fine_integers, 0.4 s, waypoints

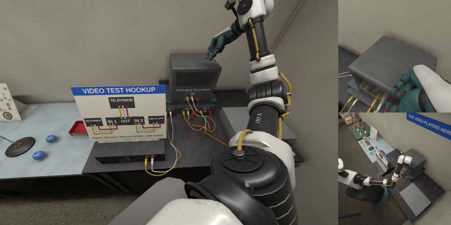R 410 -596 449, 8 41 -91, 88 -46 -13, 8, tips 15 31 124, 16 64 126, 7 43 74, -10 40 66, -22 39 59. Base. Head -38 45. Camera 65 -57 669, 54 -43 -73, -62 -79 1
41017,-59599,44948,-24035,-14100,-4115,763,1524,3079,12402,1552,6364,12576,652,4319,7384,-986,4006,6575,-2169,3867,5932,0,0,0,-6668,7897

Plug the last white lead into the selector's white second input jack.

41050,-59619,44911,-24040,-14100,-4109,804,1534,3090,12406,1566,6311,12500,648,4324,7399,-986,4008,6583,-2156,3861,5931,113,-2786,2415,-6662,7898
